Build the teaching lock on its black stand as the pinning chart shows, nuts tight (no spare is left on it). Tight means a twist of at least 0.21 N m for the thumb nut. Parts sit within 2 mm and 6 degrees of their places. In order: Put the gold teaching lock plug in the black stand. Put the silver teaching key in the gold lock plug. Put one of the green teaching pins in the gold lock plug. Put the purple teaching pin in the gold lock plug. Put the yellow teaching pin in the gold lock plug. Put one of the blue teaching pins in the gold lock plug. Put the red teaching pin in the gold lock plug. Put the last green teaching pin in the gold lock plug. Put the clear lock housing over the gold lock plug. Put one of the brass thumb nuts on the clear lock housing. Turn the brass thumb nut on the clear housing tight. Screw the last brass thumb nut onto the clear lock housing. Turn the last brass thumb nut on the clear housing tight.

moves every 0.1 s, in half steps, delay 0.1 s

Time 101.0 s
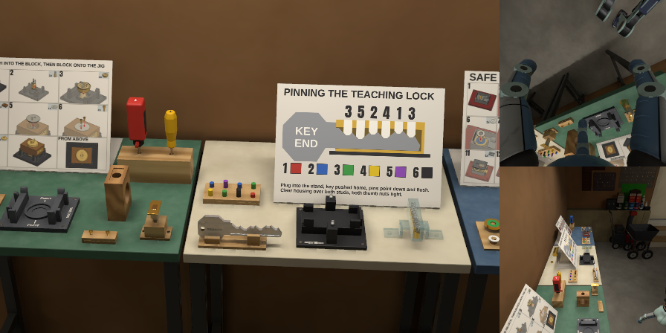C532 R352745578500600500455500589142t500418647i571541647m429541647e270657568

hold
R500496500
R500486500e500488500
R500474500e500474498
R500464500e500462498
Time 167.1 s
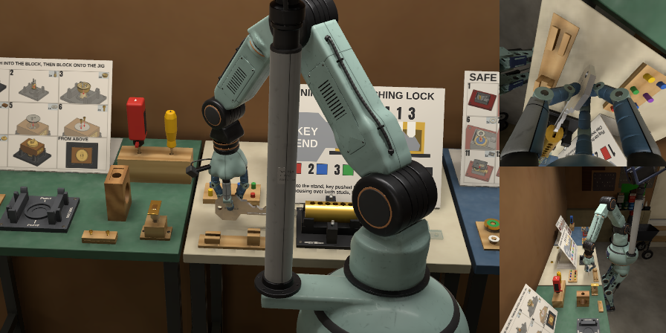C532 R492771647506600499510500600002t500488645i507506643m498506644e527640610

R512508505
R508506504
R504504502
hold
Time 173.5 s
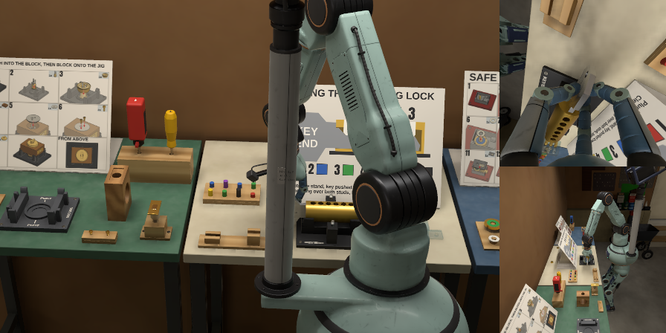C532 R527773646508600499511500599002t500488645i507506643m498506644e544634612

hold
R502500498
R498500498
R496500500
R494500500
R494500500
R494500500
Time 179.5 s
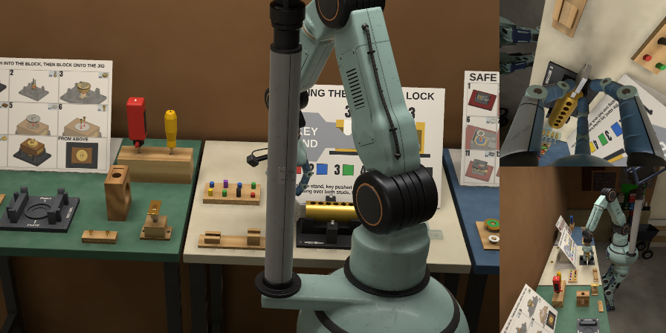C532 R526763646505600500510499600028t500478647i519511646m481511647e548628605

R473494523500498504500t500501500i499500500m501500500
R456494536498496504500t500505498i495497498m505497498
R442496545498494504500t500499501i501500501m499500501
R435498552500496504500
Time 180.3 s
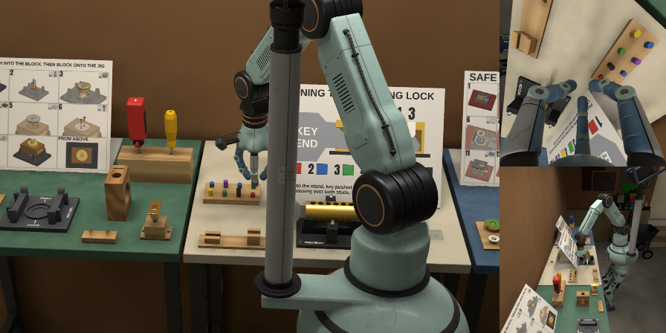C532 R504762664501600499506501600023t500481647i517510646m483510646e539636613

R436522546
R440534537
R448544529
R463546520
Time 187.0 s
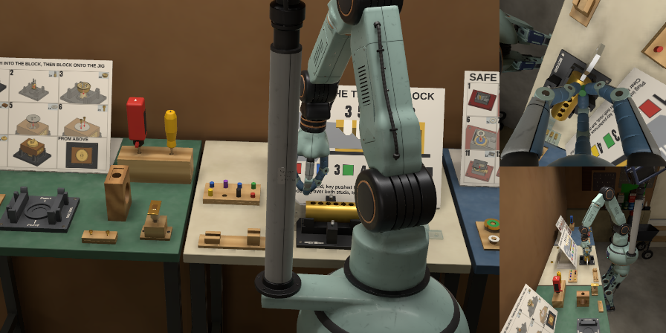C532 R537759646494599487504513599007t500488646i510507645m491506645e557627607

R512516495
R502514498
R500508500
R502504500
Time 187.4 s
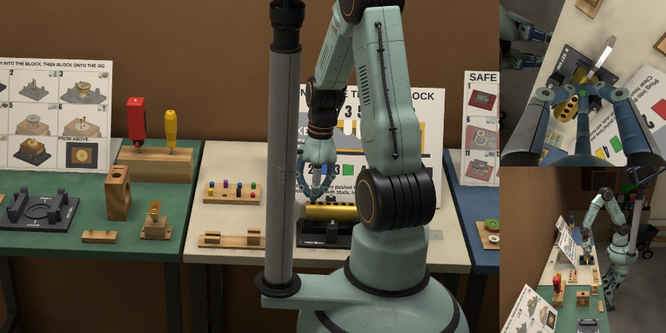C532 R540762645494599487504513599007t500488646i510507645m491506645e558627608

hold
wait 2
R500502500
R500504500
R500506500
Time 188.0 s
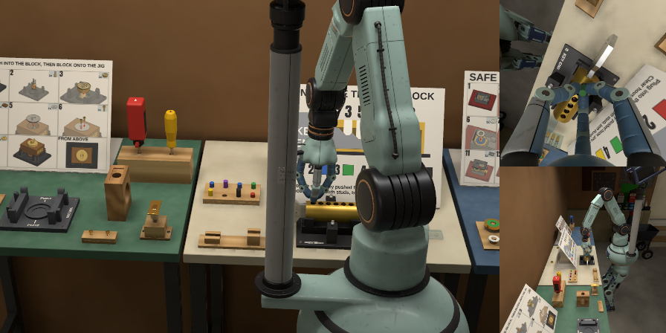C532 R540763645494599487504513599007t500488646i510507645m491506645e558628609

R500506500
R500508500
R500508500
R500506500
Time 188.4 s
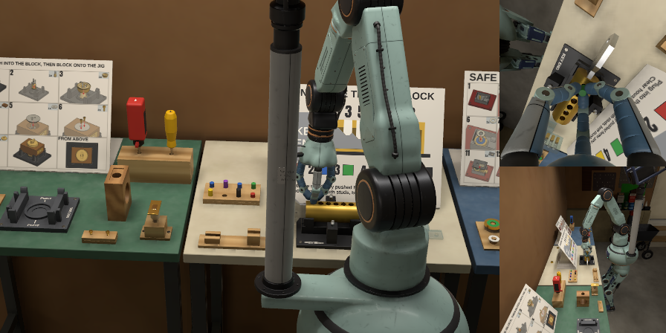C532 R540764645494599487504513599007t500488646i510507645m491506645e558628610

R500504500
hold
hold
hold
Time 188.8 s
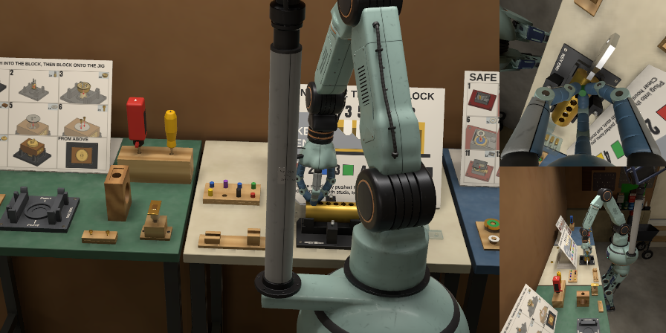C532 R540765645494599487504513599007t500488646i510507645m491506645e558629610

Rt500504498i494497497m506497497
Rt500499500i499500500m501500500
Rt500498500i502501500m498501500
Rt500496500i504502500m496502500
R500502500t500494500i506503500m494503500
Rt500494500i506503501m493504501
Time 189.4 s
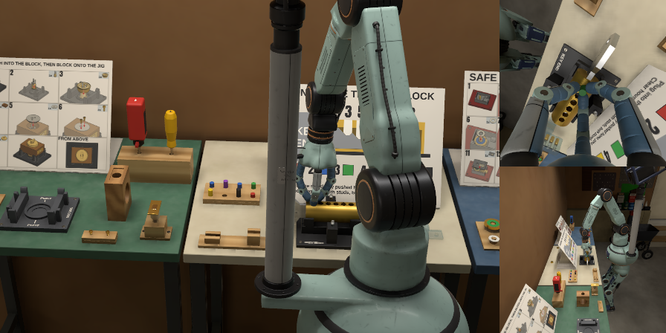C532 R540765645494599487504513599012t500486646i512508645m489507645e558629610

Ri504501501m493503502
Rm493503502
Rm493503502
Rm493503502
R500498500
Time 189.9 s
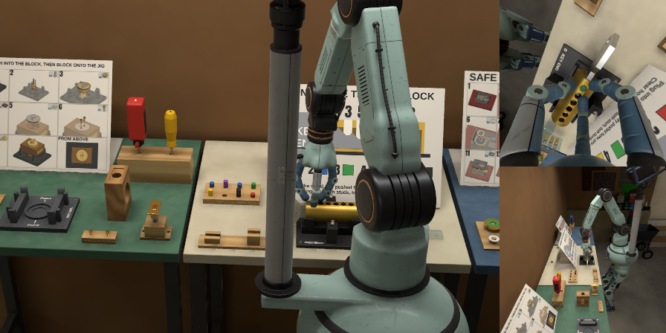C532 R540765645494599487504513599023t500480646i517510646m484509645e557629610

R500494500m494503503
R500492500
Rm501500500
Rm504498499
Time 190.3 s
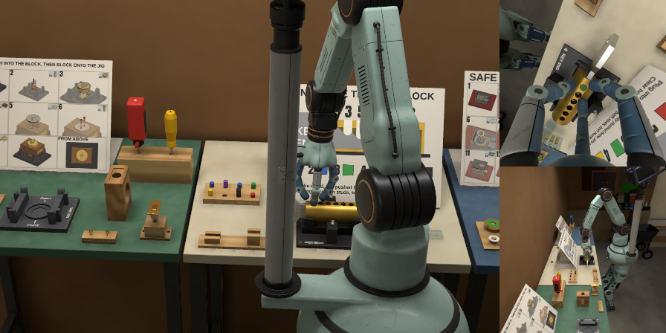C532 R540764645494599487504513599027t500480646i517510646m478512648e558628610

hold
Rm503498499
R498494502
R490486509502500498500
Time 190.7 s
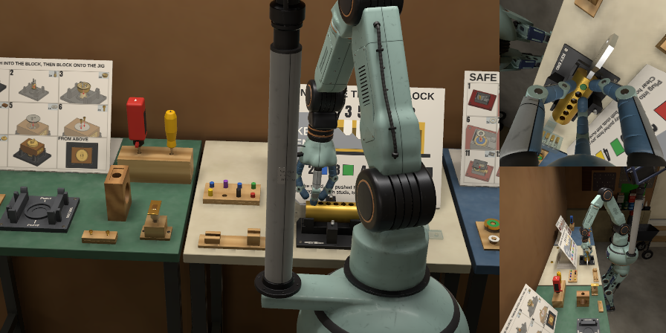C532 R540764645494599487504513599025t500480646i517510646m482511647e558628609

R479480517504502498500
R467480524506500498500
R454486535508500498500
R438494543508500498500
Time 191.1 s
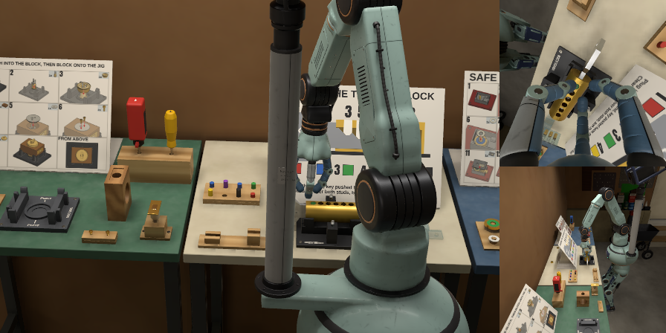C532 R536760648496599490504511599024t500480646i517510646m482510646e556627608

R429498548506500498500
R429502550504500498500
R429502550506500500500
R429502550
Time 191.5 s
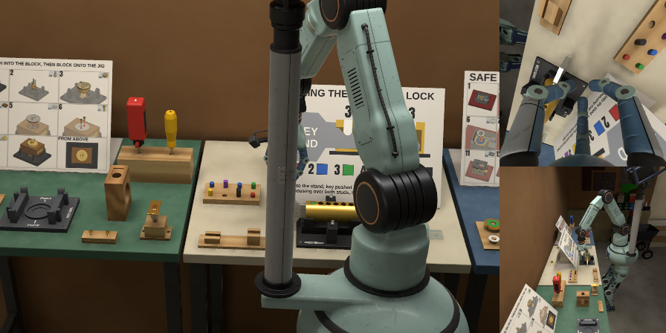C532 R522760659498600494505506600024t500480646i517510646m482510646e549632612

R427504550506500500500
R429508550
R431512552504500500500
R433518554506500500500
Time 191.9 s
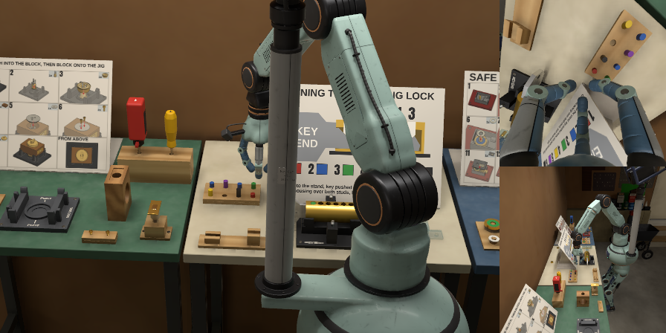C532 R506761670499600497505503600024t500480646i517510646m482510646e540639617

R435528552
R438536547504500500500
R450544539
R465550526502500500500
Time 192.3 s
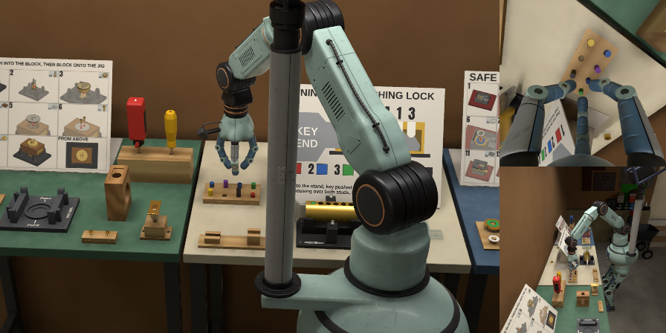C532 R492766681500600499505501600024t500480646i517510646m482510646e531651624

R481546513
R492534504
R498520502
R500512500
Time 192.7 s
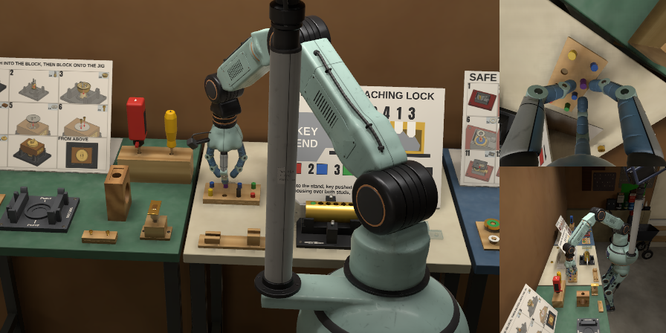C532 R487775685500600500505500600024t500480646i517510646m482510646e527660628

R500508500
hold
hold
hold
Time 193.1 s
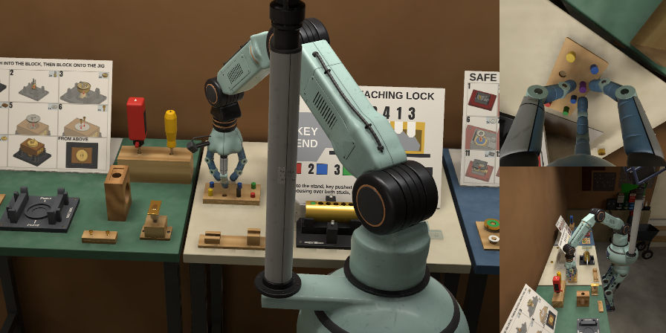C532 R487777685500600500505500600024t500480646i517510646m482510646e526661629

R502502500
R500506500
R500510500
R500512500
R500510500
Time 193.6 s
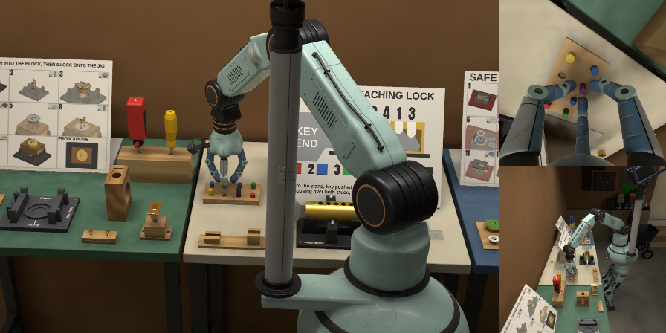C532 R487779685500600500505500600024t500480646i517510646m482510646e526662629

R500508500
hold
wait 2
Rt500510500i496498500m509495500
hold
